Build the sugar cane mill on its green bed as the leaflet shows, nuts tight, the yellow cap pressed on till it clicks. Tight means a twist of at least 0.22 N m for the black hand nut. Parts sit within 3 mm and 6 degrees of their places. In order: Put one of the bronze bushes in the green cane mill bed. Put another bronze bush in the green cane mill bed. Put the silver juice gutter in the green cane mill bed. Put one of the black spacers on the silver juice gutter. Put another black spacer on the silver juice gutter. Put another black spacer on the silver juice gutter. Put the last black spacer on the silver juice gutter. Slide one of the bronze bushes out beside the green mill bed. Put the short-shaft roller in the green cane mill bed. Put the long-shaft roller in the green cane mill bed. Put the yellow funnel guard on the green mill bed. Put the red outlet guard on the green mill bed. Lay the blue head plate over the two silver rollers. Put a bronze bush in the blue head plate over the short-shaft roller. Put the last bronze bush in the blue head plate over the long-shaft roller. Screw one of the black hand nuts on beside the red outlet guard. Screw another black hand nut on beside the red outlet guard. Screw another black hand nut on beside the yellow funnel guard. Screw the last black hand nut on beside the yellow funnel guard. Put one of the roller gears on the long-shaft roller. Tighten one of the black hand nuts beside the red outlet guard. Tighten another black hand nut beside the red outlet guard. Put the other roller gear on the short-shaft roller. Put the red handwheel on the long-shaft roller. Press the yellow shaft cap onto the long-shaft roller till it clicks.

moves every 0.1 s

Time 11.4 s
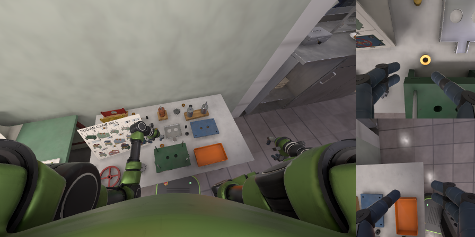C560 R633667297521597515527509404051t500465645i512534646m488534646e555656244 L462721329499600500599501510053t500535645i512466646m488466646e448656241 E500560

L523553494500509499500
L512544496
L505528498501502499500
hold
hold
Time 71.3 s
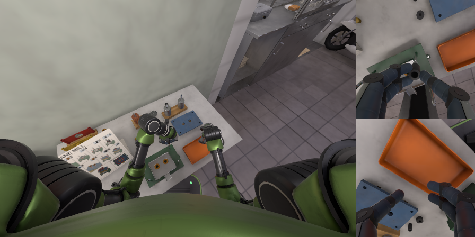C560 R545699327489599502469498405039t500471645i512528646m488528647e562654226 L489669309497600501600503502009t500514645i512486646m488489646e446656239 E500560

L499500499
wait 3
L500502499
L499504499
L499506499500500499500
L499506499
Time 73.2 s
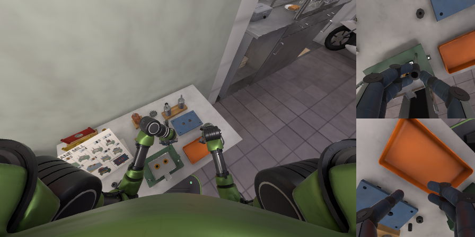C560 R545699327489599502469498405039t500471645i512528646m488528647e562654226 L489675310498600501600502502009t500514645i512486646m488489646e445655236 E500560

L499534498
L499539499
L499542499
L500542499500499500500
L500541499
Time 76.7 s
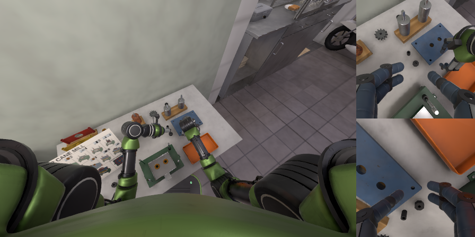C560 R513707345495600499489499401039t500471645i512528646m488528647e555656252 L477667332516583554596499473040t500529646i512472647m488472647e447654227 E500560

R443513529501490498500 L452496550519515521500
R443513529501489498500 L448496545518514523500
R444513529501489497500 L444497540518513525500
R447512528501490498500 L441497536516512527500
R455510524501492498500 L438497531514511529500
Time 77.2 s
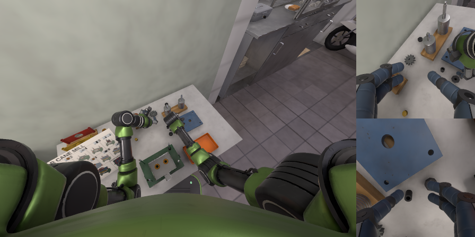C560 R490713357499600500503500400039t500471645i512528646m488528647e541651269 L456666351504570571583537459040t500529646i512472647m488472647e449656241 E500560

R466507518501494499500 L436496526511509530500
R479504510 L434496520509508531500
L433496515506507531500
L432496510502507532500
L431496505499506532500
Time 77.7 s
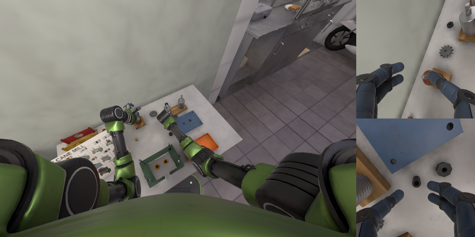C560 R481715362500600500509500400039t500471645i512528646m488528647e535647276 L432664360489560579558569456040t500529646i512472647m488472647e447656248 E500560

L431496500495506532500
L430496495493505531500
L431495490490505530500
L431496485487505529500
L433497480485505528500
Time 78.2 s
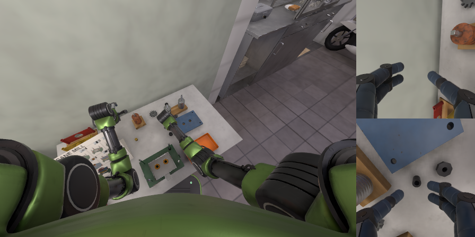C560 R481715362500600500509500400039t500471645i512528646m488528647e535647276 L400663358470558576517582445040t500529646i512472647m488472647e444655255 E500560

L434499476483505526500
L437502471480506524500
L439505467478506522500
L441508463476507520500
L444511461475508516500
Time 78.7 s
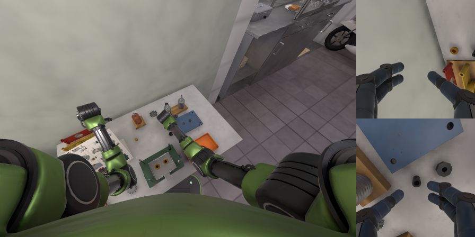C560 R481715362500600500509500400039t500471645i512528646m488528647e535647276 L376664348458564564489567426040t500529646i512472647m488472647e440655258 E500560

L453522464474508509500
L464535471473507500500
L477551481474505491500
L486561489474503484500
L492566494475502480500
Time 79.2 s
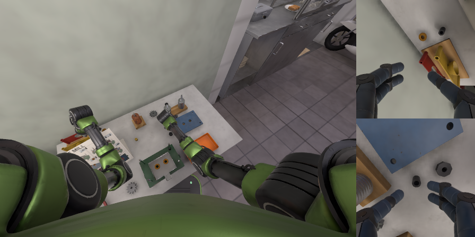C560 R481715362500600500509500400039t500471645i512528646m488528647e535647276 L359681336464584540478534409040t500529646i512472647m488472647e434653264 E500560

L494568496475502478500
L495568496475502478500
L495566496476502479500
L496556496479501482500
L497543496484501486500
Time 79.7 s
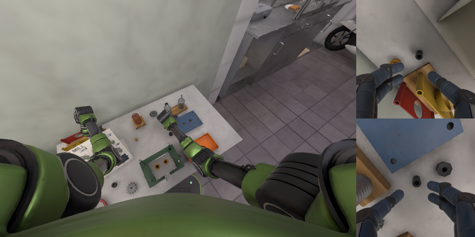C560 R481715362500600500509500400039t500471645i512528646m488528647e535647276 L357709334492599509481507402040t500529646i512472647m488472647e420644280 E500560

L499526497490500491500
L501512497
hold
hold
hold
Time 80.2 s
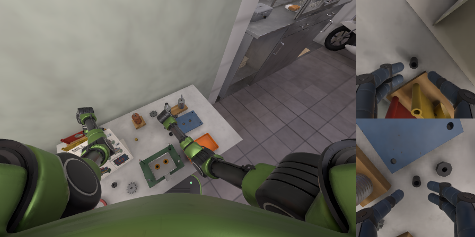C560 R481715362500600500509500400039t500471645i512528646m488528647e535647276 L357715333500600500482500402040t500529646i512472647m488472647e414639286 E500560

hold
hold
hold
L502498500
hold
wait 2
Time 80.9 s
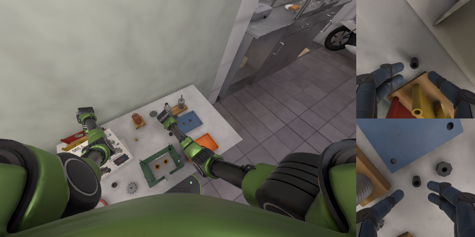C560 R481715362500600500509500400039t500471645i512528646m488528647e535647276 L357715333500600500482500402040t500529646i512472647m488472647e414639286 E500560

hold
R501509499 L501508498500501500500
R502518499 L501517498
R502525499 L501524498
R502524499500499500500 L500523499
R501520499 L500519499
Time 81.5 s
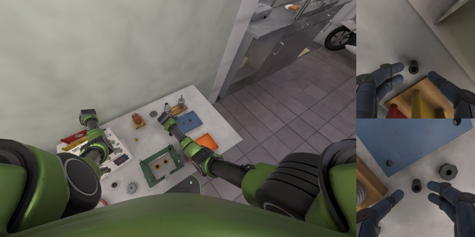C560 R481721362500600500509500400039t500471645i512528646m488528647e534647277 L357721333500600500481500402040t500529646i512472647m488472647e412637288 E500560

R501514499 L501513499
R501508499500500501500 L501507499
hold
hold
hold
